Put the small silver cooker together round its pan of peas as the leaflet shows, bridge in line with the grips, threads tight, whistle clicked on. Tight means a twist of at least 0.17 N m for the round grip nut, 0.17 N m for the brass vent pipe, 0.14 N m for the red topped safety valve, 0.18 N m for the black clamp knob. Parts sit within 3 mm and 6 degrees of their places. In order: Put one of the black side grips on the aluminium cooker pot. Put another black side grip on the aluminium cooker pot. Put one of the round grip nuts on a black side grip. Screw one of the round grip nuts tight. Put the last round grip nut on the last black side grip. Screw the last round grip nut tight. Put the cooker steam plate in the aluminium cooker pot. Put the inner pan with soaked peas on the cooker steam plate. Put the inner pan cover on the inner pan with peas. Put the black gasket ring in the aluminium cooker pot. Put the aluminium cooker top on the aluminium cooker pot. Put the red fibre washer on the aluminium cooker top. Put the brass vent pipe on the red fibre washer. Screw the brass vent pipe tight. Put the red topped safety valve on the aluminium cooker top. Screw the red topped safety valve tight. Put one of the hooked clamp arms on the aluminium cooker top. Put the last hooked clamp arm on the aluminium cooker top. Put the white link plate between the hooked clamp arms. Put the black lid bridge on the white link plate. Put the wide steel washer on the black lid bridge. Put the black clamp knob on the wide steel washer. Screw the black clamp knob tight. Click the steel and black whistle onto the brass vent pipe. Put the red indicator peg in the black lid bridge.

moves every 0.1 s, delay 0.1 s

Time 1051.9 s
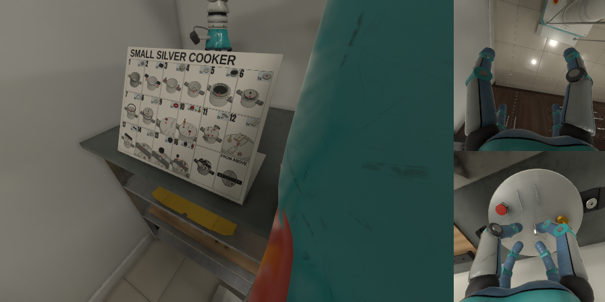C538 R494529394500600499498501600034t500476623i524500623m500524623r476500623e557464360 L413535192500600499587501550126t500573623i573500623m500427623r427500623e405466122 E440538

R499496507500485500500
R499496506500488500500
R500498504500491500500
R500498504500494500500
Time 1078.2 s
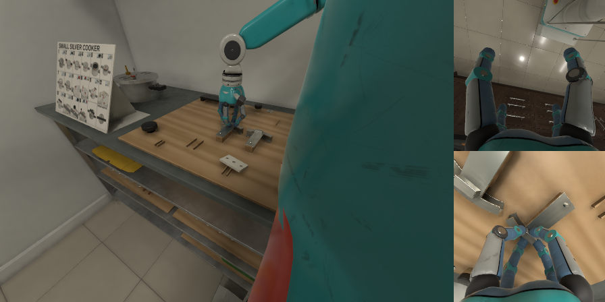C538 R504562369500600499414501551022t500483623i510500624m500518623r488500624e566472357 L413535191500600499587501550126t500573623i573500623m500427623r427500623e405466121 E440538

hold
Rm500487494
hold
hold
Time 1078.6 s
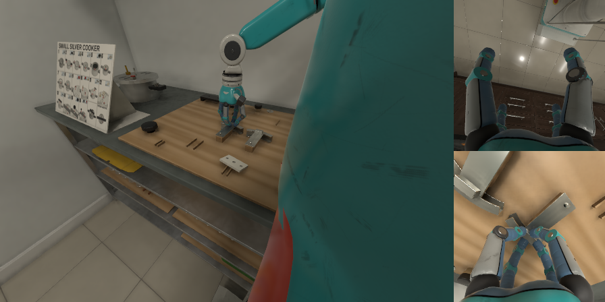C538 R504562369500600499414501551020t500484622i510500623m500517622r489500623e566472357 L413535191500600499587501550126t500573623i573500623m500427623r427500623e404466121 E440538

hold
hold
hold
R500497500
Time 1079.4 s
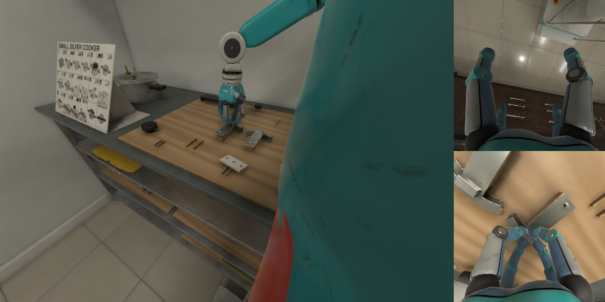C538 R504561369500600499414501551020t500484622i510500623m500517622r489500623e566471357 L413535191500600499587501550126t500573623i573500623m500427623r427500623e405466121 E440538

R501493500
R501492500t500510495i485500491m500485492r517500490
R501492500t500512494i483500489m500482491r519500488
R501493500i482500488m500482490r520500487
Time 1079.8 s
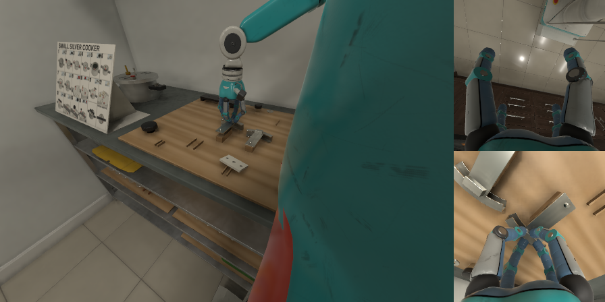C538 R504558369500600499414501551019t500484622i510500623m500517622r489500623e567470357 L413535191500600499587501550126t500573623i573500623m500427623r427500623e405466121 E440538

R500493500
R500493500i482500489
R500492500
R500492500
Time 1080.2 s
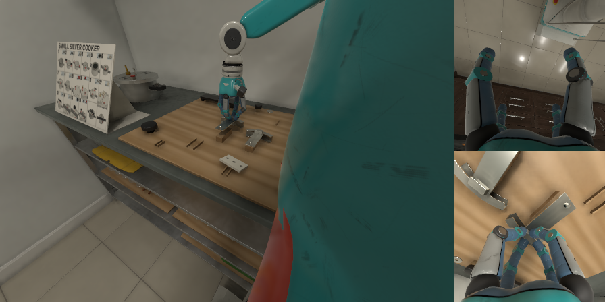C538 R504556369500600499414501551019t500485622i510500623m500517622r490500623e567468357 L413535191500600499587501550126t500573623i573500623m500427623r427500623e405466121 E440538

R500492500
R500492499
R501494499
hold
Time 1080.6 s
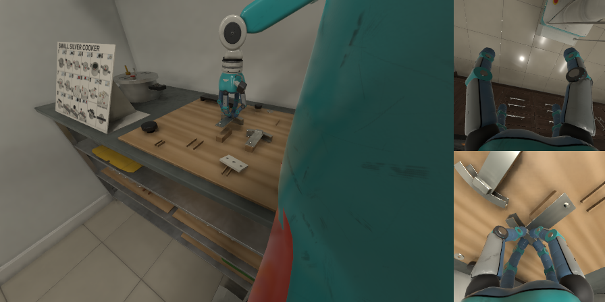C538 R504553369500600499414501551019t500485622i510500623m500517622r490500623e568467356 L413535191500600499587501550126t500573623i573500623m500427623r427500623e405466121 E440538

hold
hold
R500498500
hold
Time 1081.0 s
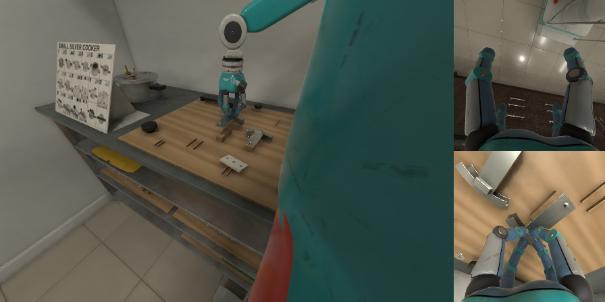C538 R504553369500600499414501551019t500485622i510500623m500517622r490500623e568467356 L413535191500600499587501550126t500573623i573500623m500427623r427500623e405466121 E440538

hold
R501495502
R503491505
R504488508
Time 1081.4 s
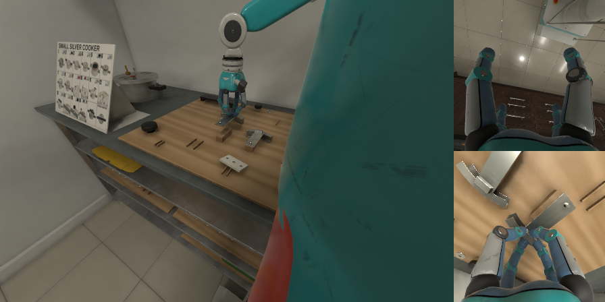C538 R504552370500600499414501551019t500485622i510500623m500517622r490500623e568466356 L413535191500600499587501550126t500573623i573500623m500427623r427500623e405466121 E440538

R506486510
R507484512500499500500
R508483514
R510483516
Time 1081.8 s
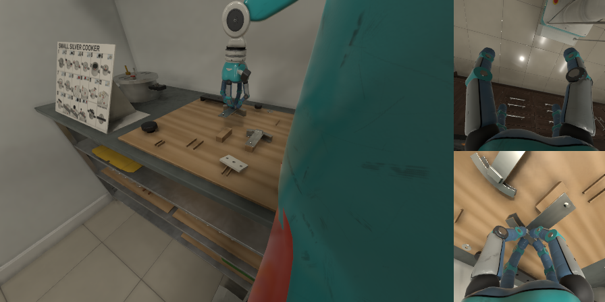C538 R507547375500600499414501550019t500485622i510500623m500517622r490500623e570463355 L413535191500600499587501550126t500573623i573500623m500427623r427500623e405466121 E440538

R511485518
R512486519500499500500
R513487520
R513488520500499500500
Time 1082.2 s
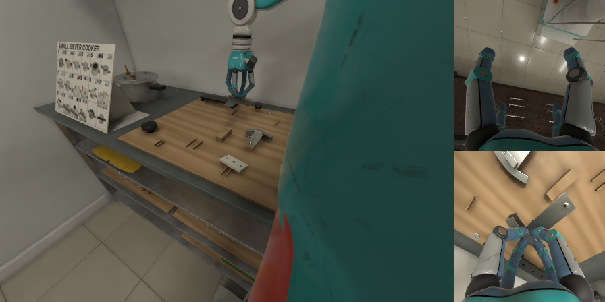C538 R511541383500600499413501550019t500485622i510500623m500517622r490500623e572459354 L413535191500600499587501550126t500573623i573500623m500427623r427500623e404466121 E440538

R513489521
R514490521500499500500
R514489521
R514489521501499500500i483500490m501482491
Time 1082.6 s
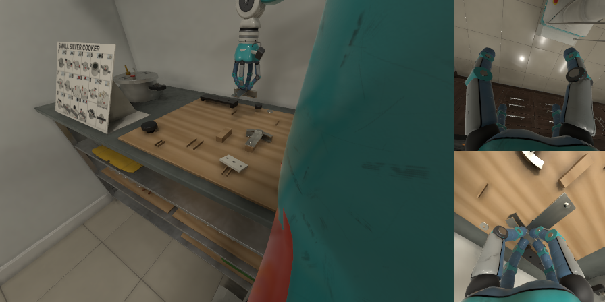C538 R517537392500600498413501549019t500485622i510500623m500517622r490500623e573457353 L413535191500600499587501550126t500573623i573500623m500427623r427500623e405466121 E440538

R514489521m501482491
R514489520500499500500t500513493m501482490
R513489519
R513490519500499500500m501482490r519500488
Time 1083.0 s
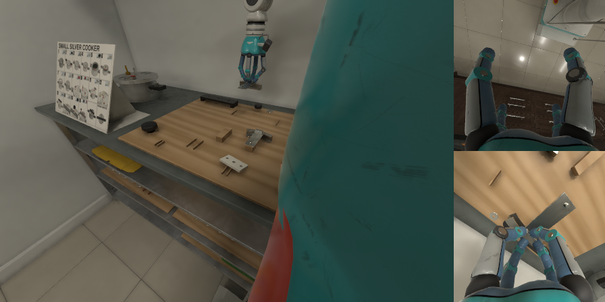C538 R523533401500600499412501547019t500485622i510500623m500517622r490500623e573456353 L413535191500600499587501550126t500573623i573500623m500427623r427500623e404466121 E440538

R512491519m501482490
R511492517m501482490
R509492514500499500500m501482490
R508492511m501482490
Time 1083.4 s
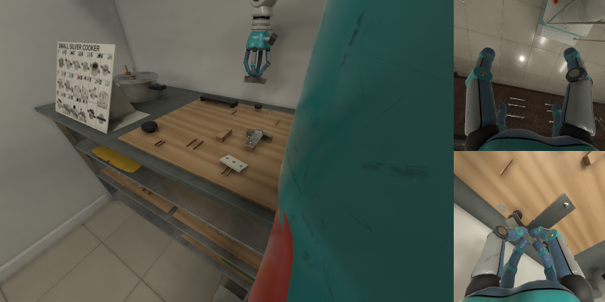C538 R528530409500600499412501547019t500485622i510500623m500517622r490500623e573457354 L413535191500600499587501550126t500573623i573500623m500427623r427500623e404466121 E440538

R507494509m501482490
R504496505m502482490
Rm502482490
Rm502481490
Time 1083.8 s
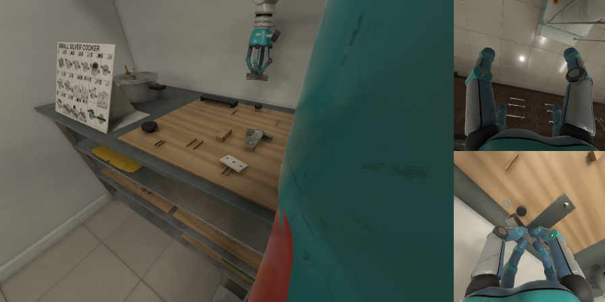C538 R530529412500600498411501546019t500485622i510500623m500517622r490500623e572458354 L413535191500600499587501550126t500573623i573500623m500427623r427500623e404466121 E440538

Rm502481490
Rm502481490
Rm502481490 B504500500
Rm502481490 B510500500
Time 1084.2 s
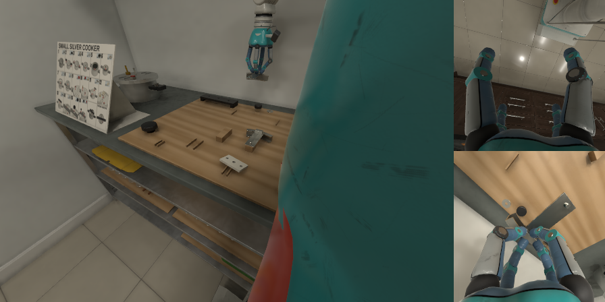C538 R530528412500600499411501546019t500485622i510500623m500517622r490500623e572458354 L413535191499600499587501550126t500573623i573500623m500427623r427500623e404466121 E440538

Rm502481490 B516500500
Rm502481490 B523500500
Rm502481490 B529500499
Rm502481490 L500499500 B536500497
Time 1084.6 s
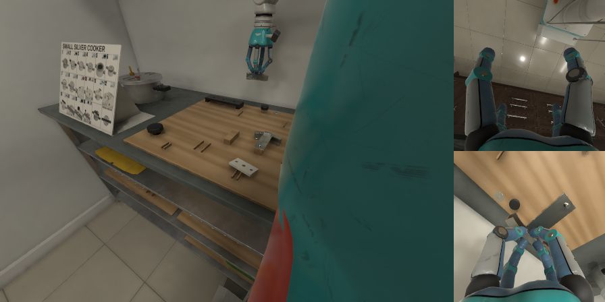C538 R527530418500600499411501545019t500485622i510500623m500517622r490500623e570460360 L412537196499600499586501551126t500573623i573500623m500427623r427500623e406468125 E440538

Rm502481490 B542500496
Rm502481490 B548500495
Rm502481490 B553499495
Rm502481490 B558499494
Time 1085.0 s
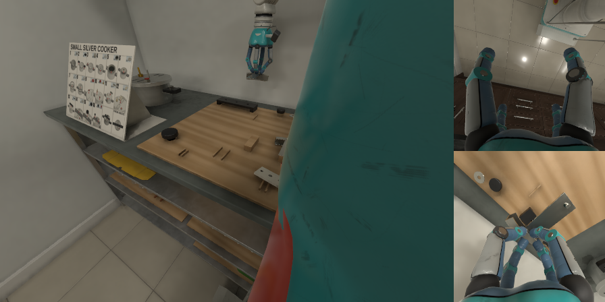C538 R529527414500600499411501546019t500485622i510500623m500517622r490500623e573457355 L412534194499600499587501550126t500573623i573500623m500427623r427500623e406465122 E440538

Rm502481490 B562499495
Rm502481489 B565499495
Ri484500490m502481489 B568498495
Rm502481489 B570498496
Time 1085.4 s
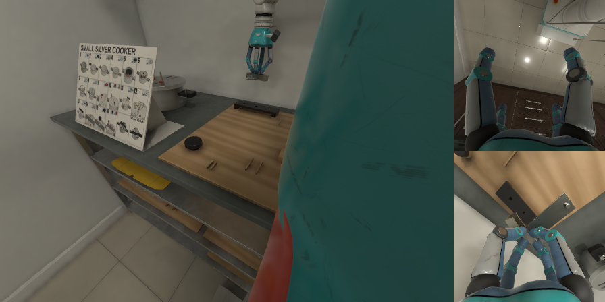C537 R526528415500600499411501545019t500485622i510500623m500517622r490500623e571458357 L412535193500600499586501551126t500573623i573500623m500427623r427500623e408466121 E440538

Rm502481490 B571498499
Rm502481490 B572498500
Rm502481490 B573498501
Rm502481490 B572498502
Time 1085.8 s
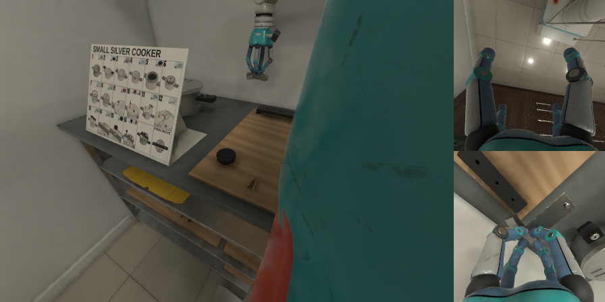C538 R526529419500600499411501545019t500485622i510500623m500517622r490500623e571459360 L411536197500600499586501550126t500573623i573500623m500427623r427500623e406467125 E440538

Rm502481489 B570498502
Rm502481489 B569499503
Rm502481489 B566499503
Rm503481489 B563499503
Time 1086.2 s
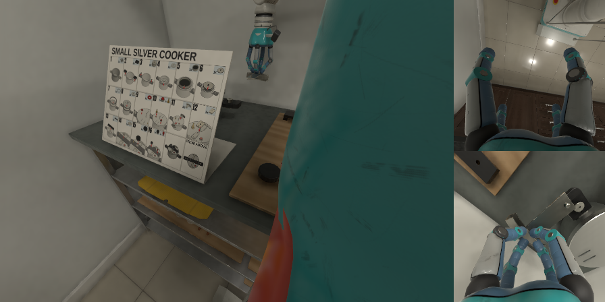C538 R525527416500600499411501545019t500485622i510500623m500517622r490500623e570457356 L409534194500600499586501550126t500573623i573500623m500427623r427500623e405465122 E440538

Rm503481490 B559499502
Rm503481490 B554499503
Rm503481489 B549499504
Rm503481489 B544499504
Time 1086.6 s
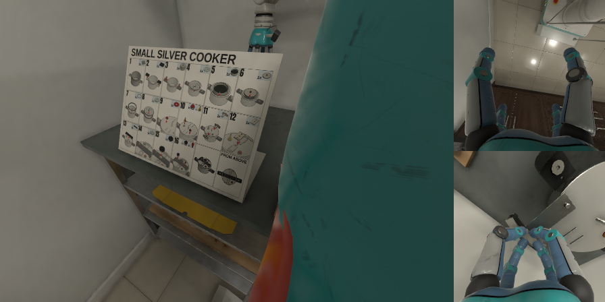C538 R528528414500600499411501546019t500485622i510500623m500517622r490500623e572458354 L411535193500600499587501550126t500573623i573500623m500427623r427500623e405466121 E440538

Rm503481489 B539499504
Rm503481490 B532499505
Ri484500491m503481490 B525499506
Rm503481490 B518499508
